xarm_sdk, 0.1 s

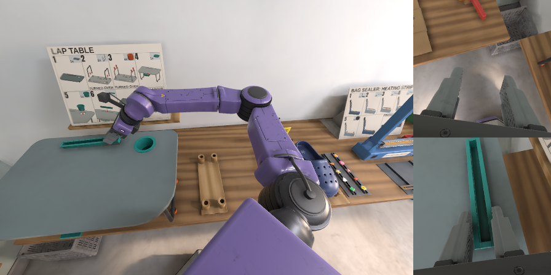R 616 -61 287, 47 60 -65, 79 -62 0, 27. L 338 474 401, 52 23 -82, 42 -91 1, 50. Base. Head -44 47. Camera 107 -55 679, 49 -47 -73, -69 -72 0
right.set_servo_cartesian([615.9, -61.4, 287.5, -179.9, -49.7, 51.8])
right.set_gripper_position(242)
left.set_servo_cartesian([338.4, 473.9, 401.1, 179.2, -34.6, 25.2])
left.set_gripper_position(449)
base.move(0.0, 0.0, 0.0)
head.move(-43.9, 46.9)

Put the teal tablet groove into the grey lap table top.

right.set_servo_cartesian([618.7, -58.5, 283.2, -180.1, -50.7, 52.5])
right.set_gripper_position(87)
left.set_servo_cartesian([338.6, 474.1, 401.0, 179.2, -34.5, 25.2])
head.move(-43.8, 46.9)
